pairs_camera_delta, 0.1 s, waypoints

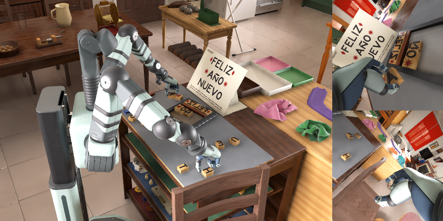R 141 193 1210, 0 83 55, 93 -21 32, 30, tips 12 10 105, 13 68 105, 6 36 62, -8 34 55. L 33 -92 1967, -1 83 55, -96 14 -23, 24, tips 12 -15 104, 13 -64 105, 5 -38 53, -9 -36 47. Base. Camera 1108, 0 -83 -55

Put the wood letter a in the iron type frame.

R: position x=+0 y=+0 z=+0 rotation rx=+0.1 ry=+0.4 rz=+0.5 grip=+1 thumb thumb_x=+0 thumb_y=+0 thumb_z=+0 index index_x=+0 index_y=+1 index_z=+0 middle middle_x=+0 middle_y=+0 middle_z=-1 ring ring_x=+0 ring_y=+0 ring_z=+0 | L: position x=+80 y=+49 z=-70 rotation rx=+0.0 ry=-16.3 rz=-11.3 grip=-15 thumb thumb_x=+1 thumb_y=-13 thumb_z=-2 index index_x=+1 index_y=+13 index_z=-2 middle middle_x=+0 middle_y=+1 middle_z=+1 ring ring_x=+0 ring_y=+0 ring_z=+1 | base forward=+0 left=+0 turn_left=+0.0
